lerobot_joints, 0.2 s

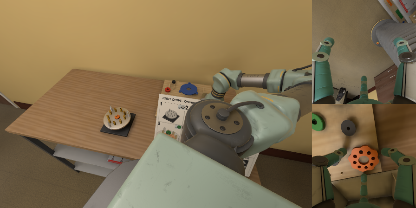R joints 88 130 -118 112 -121 74 -10, 57 -606 41, 0 0 -100, -90 43 0, 91, tips 0 -53 147, 46 27 146, -46 26 146. L joints 112 60 -75 122 -119 146 -80, 346 291 384, 0 0 -100, 0 -100 0, 142, tips 0 82 147, 71 -41 147, -71 -41 147. Torso joints 444. Base. Head -58 48. Camera 64 -68 628, 35 -57 -74, -85 -53 0
{"right_j1.pos": 88.3, "right_j2.pos": 129.7, "right_j3.pos": -118.0, "right_j4.pos": 112.4, "right_j5.pos": -121.3, "right_j6.pos": 73.6, "right_j7.pos": -10.2, "right_grip.pos": 64, "right_thumb_x.pos": 0.0, "right_thumb_y.pos": -53.3, "right_thumb_z.pos": 146.6, "right_index_x.pos": 46.3, "right_index_y.pos": 26.6, "right_index_z.pos": 146.4, "right_middle_x.pos": -46.1, "right_middle_y.pos": 26.4, "right_middle_z.pos": 146.4, "left_j1.pos": 111.9, "left_j2.pos": 60.1, "left_j3.pos": -74.8, "left_j4.pos": 121.9, "left_j5.pos": -119.4, "left_j6.pos": 146.1, "left_j7.pos": -79.5, "left_grip.pos": 100, "left_thumb_x.pos": 0.0, "left_thumb_y.pos": 82.0, "left_thumb_z.pos": 146.6, "left_index_x.pos": 71.1, "left_index_y.pos": -41.0, "left_index_z.pos": 146.5, "left_middle_x.pos": -71.1, "left_middle_y.pos": -41.0, "left_middle_z.pos": 146.5, "t1.pos": 443.7, "forward.pos": 0.0, "left.pos": 0.0, "turn_left.pos": 0.0, "pan.pos": -58.2, "tilt.pos": 48.0}

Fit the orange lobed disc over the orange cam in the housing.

{"right_j1.pos": 88.7, "right_j2.pos": 129.6, "right_j3.pos": -118.9, "right_j4.pos": 112.2, "right_j5.pos": -121.6, "right_j6.pos": 73.1, "right_j7.pos": -9.8, "right_grip.pos": 64, "right_thumb_x.pos": 0.0, "right_thumb_y.pos": -53.4, "right_thumb_z.pos": 146.5, "right_index_x.pos": 46.6, "right_index_y.pos": 26.5, "right_index_z.pos": 146.4, "right_middle_x.pos": -45.5, "right_middle_y.pos": 25.9, "right_middle_z.pos": 146.2, "left_j1.pos": 111.9, "left_j2.pos": 60.1, "left_j3.pos": -74.8, "left_j4.pos": 121.9, "left_j5.pos": -119.4, "left_j6.pos": 146.1, "left_j7.pos": -79.5, "left_grip.pos": 100, "left_thumb_x.pos": 0.0, "left_thumb_y.pos": 82.0, "left_thumb_z.pos": 146.6, "left_index_x.pos": 71.1, "left_index_y.pos": -41.0, "left_index_z.pos": 146.5, "left_middle_x.pos": -71.1, "left_middle_y.pos": -41.0, "left_middle_z.pos": 146.5, "t1.pos": 443.7, "forward.pos": 0.0, "left.pos": 0.0, "turn_left.pos": 0.0, "pan.pos": -58.1, "tilt.pos": 48.0}
